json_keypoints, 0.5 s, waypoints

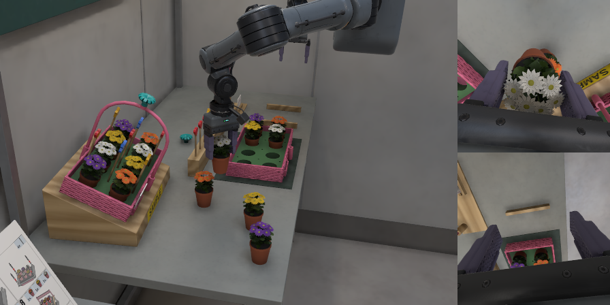R 240 -460 282, 0 0 -100, -100 -1 0, 93. L 377 302 190, 0 0 -100, 71 71 0, 68. Base. Camera 92 1612 834, 18 -88 -43, -98 -21 3
{"right": {"points": [240.1, -459.9, 401.7, 296.8, -459.7, 281.7, 183.4, -460.4, 281.7]}, "left": {"points": [376.5, 301.9, 309.7, 407.5, 333.4, 189.8, 345.6, 271.3, 189.5]}, "base": [0.0, 0.0, 0.000]}

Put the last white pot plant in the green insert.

{"right": {"points": [240.1, -460.0, 401.6, 296.8, -459.9, 281.6, 183.4, -460.5, 281.6]}, "left": {"points": [358.2, 100.7, 312.7, 387.1, 129.7, 192.7, 329.4, 71.9, 192.7]}, "base": [-0.1, -0.1, 0.000]}
